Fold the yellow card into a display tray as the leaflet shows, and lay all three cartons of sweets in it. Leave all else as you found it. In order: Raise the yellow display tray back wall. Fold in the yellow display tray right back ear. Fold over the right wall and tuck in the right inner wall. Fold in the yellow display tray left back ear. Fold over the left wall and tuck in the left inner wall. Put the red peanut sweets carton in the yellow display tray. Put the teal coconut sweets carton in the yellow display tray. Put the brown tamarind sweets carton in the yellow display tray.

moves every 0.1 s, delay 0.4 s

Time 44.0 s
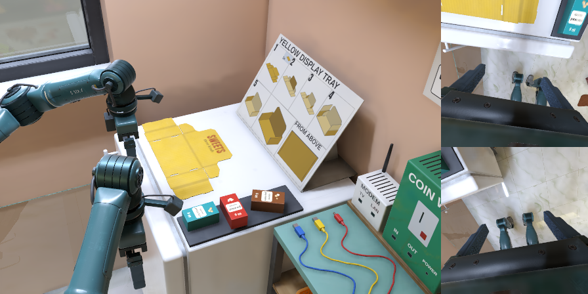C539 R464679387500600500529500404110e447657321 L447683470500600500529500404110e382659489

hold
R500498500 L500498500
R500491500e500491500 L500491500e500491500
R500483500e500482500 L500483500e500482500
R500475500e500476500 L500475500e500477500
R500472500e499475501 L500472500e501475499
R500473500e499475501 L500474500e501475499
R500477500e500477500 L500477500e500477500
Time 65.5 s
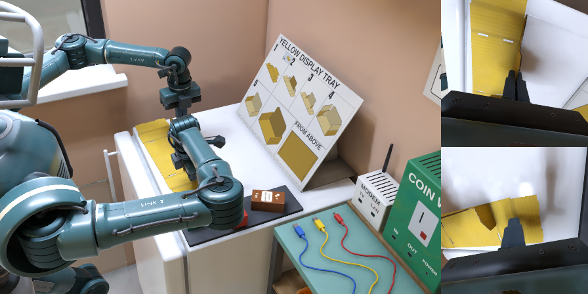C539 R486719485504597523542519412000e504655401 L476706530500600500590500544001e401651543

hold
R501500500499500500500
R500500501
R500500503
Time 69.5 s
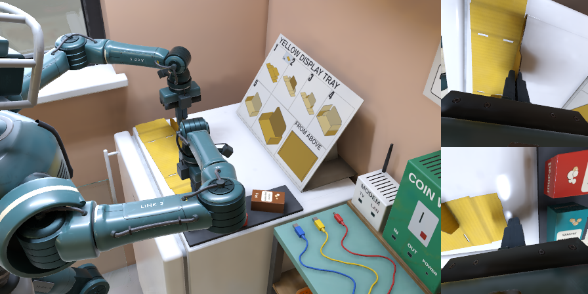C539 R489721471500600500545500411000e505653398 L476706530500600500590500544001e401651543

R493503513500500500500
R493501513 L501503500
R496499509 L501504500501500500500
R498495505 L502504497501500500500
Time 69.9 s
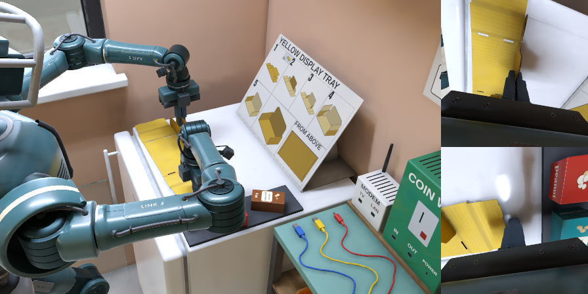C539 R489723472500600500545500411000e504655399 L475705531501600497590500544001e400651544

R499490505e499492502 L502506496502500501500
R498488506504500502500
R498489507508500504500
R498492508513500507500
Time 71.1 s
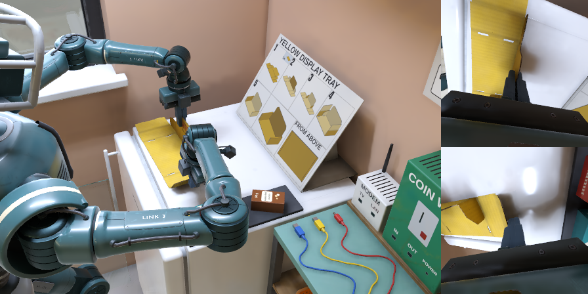C539 R485719481485594530543533416000e506658391 L475706531500600500590500544001e401651543

R497489507502500501500
R496486510504500502500
R495485512504500502500
R495488512504500502500
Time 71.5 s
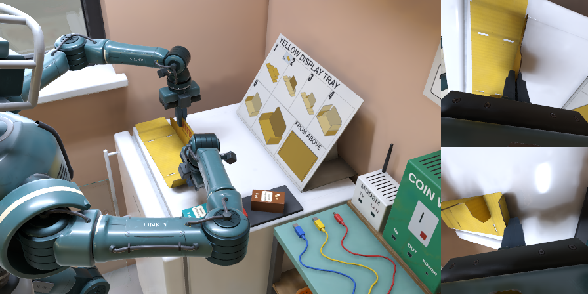C539 R484719483481590539541543420000e506663387 L476706531500600500590500544001e401651543

R494490513503500502500
R496494509
hold
hold
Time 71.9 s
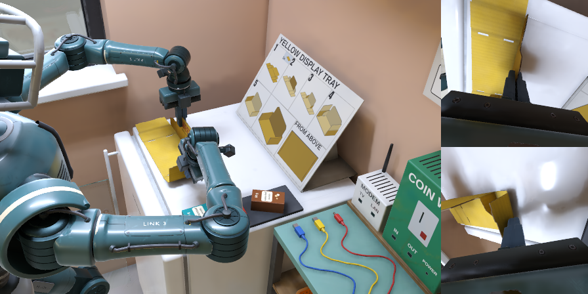C539 R482713487479588543540548422000e506662388 L476706531501600500590500544001e401651543

hold
R500501500500500500532
hold
hold
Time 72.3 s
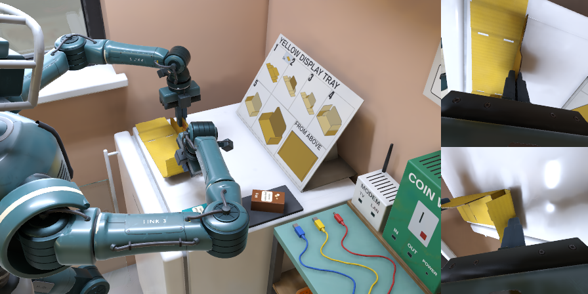C539 R481711489478587545539550423000e506661390 L476706531501600500590500544001e401651543

hold
hold
hold
hold
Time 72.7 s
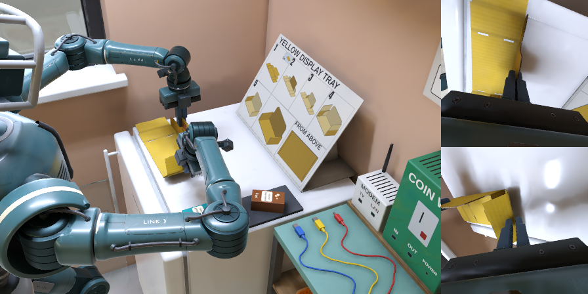C539 R481711489478587545539550423013e506661390 L476706531501600500590500544001e401651543

hold
R498502505501500501500
R494503513502500501500
R491503518500500500500
R490501520495500498500
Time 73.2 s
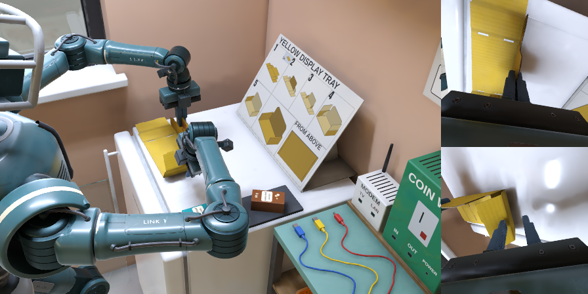C539 R481711489478587545539550423032e506661390 L476706531501600500590500544001e401651543

R490501519489499495500
R491502518485499493500
R493501515486500491500
R497502508490502490500
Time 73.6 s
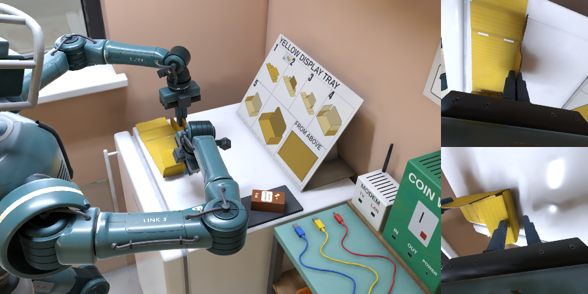C539 R479711494478586546539551423032e505662394 L476706531501600500590500544001e401651543

R500504502494502490500
R501505500495502490500
R500506500495502489500
R501507500494502485500
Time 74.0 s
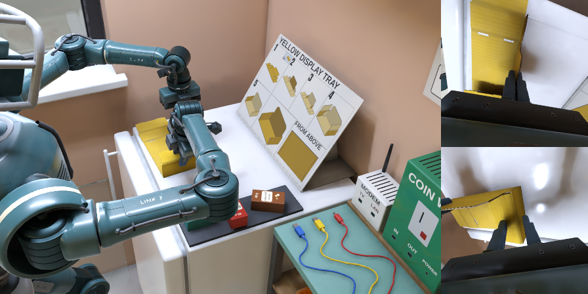C539 R475711501485594531543534416032e501657410 L476706531501600500590500544001e401651543

R501509498494501482500
R500510496496501480500
R499511495499501480500
R499511494503501480500
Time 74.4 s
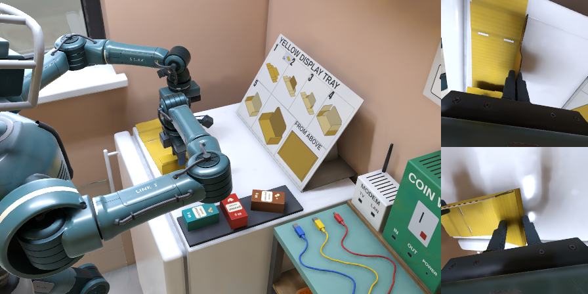C539 R475713501501597523544520413032e498652417 L476706531501600500590500544001e401651543

R499510494506501481500
R498508495508500482500
R498505497507500486500
hold
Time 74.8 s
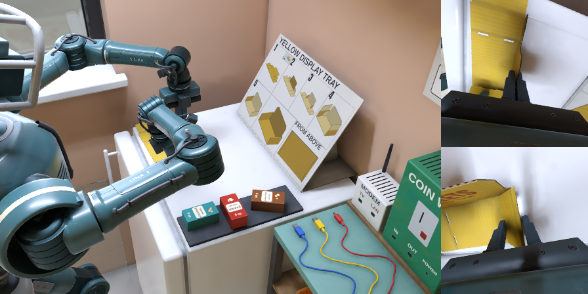C539 R475717500528595517546503411032e493648425 L476706531501600500590500544001e401651543

R500501500
hold
hold
hold
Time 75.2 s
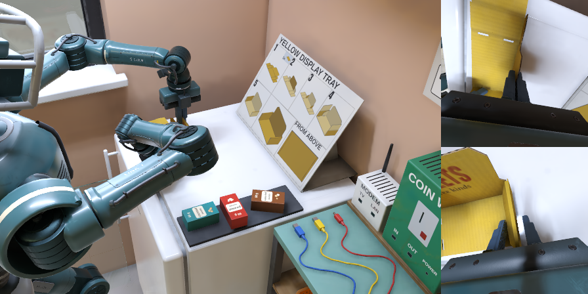C539 R474720498550583526545500411032e490646429 L476706531501600500590500544001e401651543

hold
R501502499
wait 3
R500501500499500500476 L500504500498500501515
L501502500497500501513
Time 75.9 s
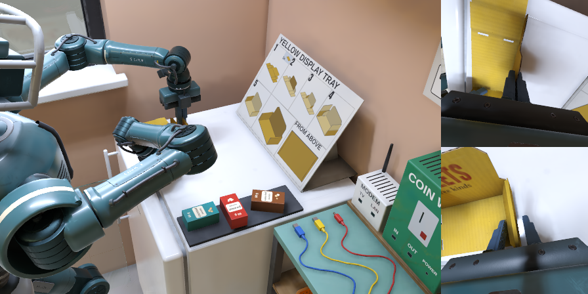C539 R474720497551582526545500411032e490646429 L476706531500600500590500544001e401651543

R501500500 L501500498496500500500
L502497493496500500500
L508497482495499500500
L515497470495499500500
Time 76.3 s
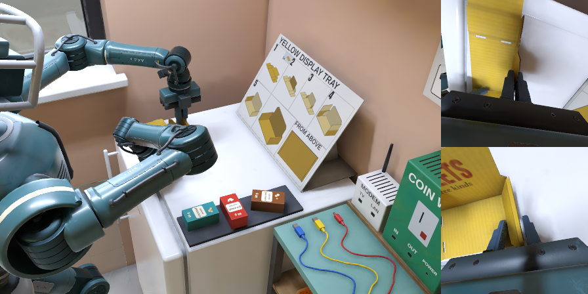C539 R474720497551582526545500411029e490646429 L476706530500600498590501544009e401651543

L519498464496500500500
L520499464496500500500
L520501464496500500500
L519504465496500500500
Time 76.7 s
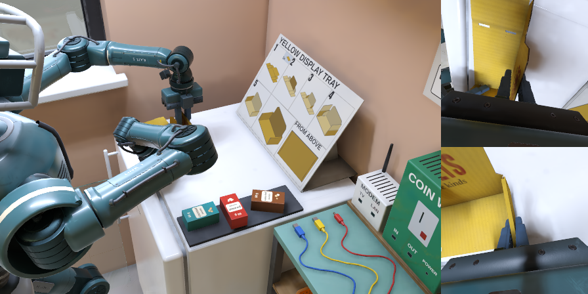C539 R474720497551582526545500411007e490646429 L478705526500600492590504544014e402652542

L514509472
L508513481499499499500
L502515491
L500515496
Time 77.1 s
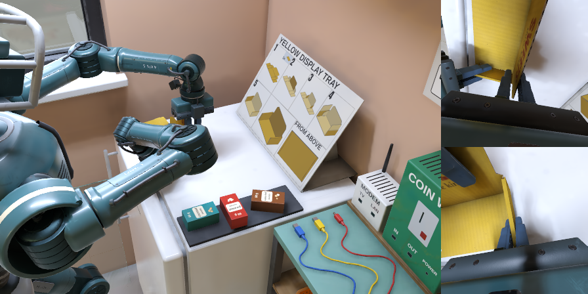C539 R474720497551582526545499411007e490646429 L486705510499599486590507544014e411653536

L499515499500500499500
R500500500 L499516500501500498500
L499517500503500494500
L499514501505499492500
